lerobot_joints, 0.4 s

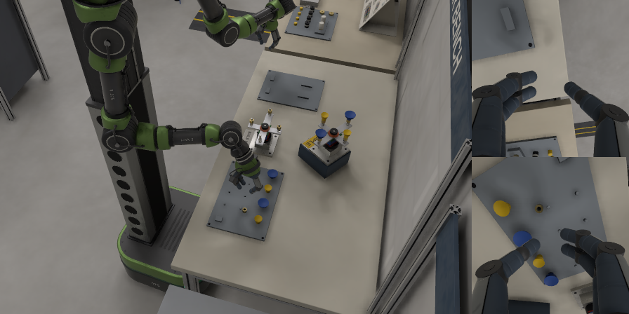R joints -22 -13 106 -26 -63 -136, 420 -124 103, -1 1 -100, -96 27 2, 27, tips 0 -22 145, 12 21 146, -12 21 146. L joints 63 16 75 -40 -101 -80, 233 668 121, -1 0 -100, -98 22 1, 36, tips 0 27 145, 12 -26 147, -12 -26 146. Torso joints 841. Base. Camera 709 -1020 1374, -22 61 -76, 94 35 1
{"right_j1.pos": -22.4, "right_j2.pos": -13.1, "right_j3.pos": 105.7, "right_j4.pos": -26.0, "right_j5.pos": -62.6, "right_j6.pos": -135.6, "right_grip.pos": 21, "right_thumb_x.pos": 0.0, "right_thumb_y.pos": -22.4, "right_thumb_z.pos": 144.9, "right_index_x.pos": 11.5, "right_index_y.pos": 21.3, "right_index_z.pos": 146.2, "right_middle_x.pos": -11.5, "right_middle_y.pos": 21.3, "right_middle_z.pos": 146.3, "left_j1.pos": 62.8, "left_j2.pos": 16.3, "left_j3.pos": 75.1, "left_j4.pos": -39.5, "left_j5.pos": -100.5, "left_j6.pos": -79.5, "left_grip.pos": 29, "left_thumb_x.pos": 0.0, "left_thumb_y.pos": 27.3, "left_thumb_z.pos": 145.3, "left_index_x.pos": 11.5, "left_index_y.pos": -25.8, "left_index_z.pos": 146.8, "left_middle_x.pos": -11.5, "left_middle_y.pos": -26.0, "left_middle_z.pos": 146.4, "t1.pos": 841.5, "forward.pos": 0.0, "left.pos": 0.0, "turn_left.pos": 0.0}

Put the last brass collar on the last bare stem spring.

{"right_j1.pos": -15.3, "right_j2.pos": -12.7, "right_j3.pos": 97.7, "right_j4.pos": -24.8, "right_j5.pos": -52.1, "right_j6.pos": -139.1, "right_grip.pos": 21, "right_thumb_x.pos": 0.0, "right_thumb_y.pos": -22.5, "right_thumb_z.pos": 144.8, "right_index_x.pos": 11.5, "right_index_y.pos": 21.4, "right_index_z.pos": 146.2, "right_middle_x.pos": -11.5, "right_middle_y.pos": 21.4, "right_middle_z.pos": 146.3, "left_j1.pos": 62.8, "left_j2.pos": 16.3, "left_j3.pos": 75.1, "left_j4.pos": -39.5, "left_j5.pos": -100.5, "left_j6.pos": -79.5, "left_grip.pos": 28, "left_thumb_x.pos": 0.0, "left_thumb_y.pos": 27.2, "left_thumb_z.pos": 145.3, "left_index_x.pos": 11.5, "left_index_y.pos": -25.9, "left_index_z.pos": 146.7, "left_middle_x.pos": -11.5, "left_middle_y.pos": -26.1, "left_middle_z.pos": 146.4, "t1.pos": 841.5, "forward.pos": 0.1, "left.pos": -0.1, "turn_left.pos": 0.0}
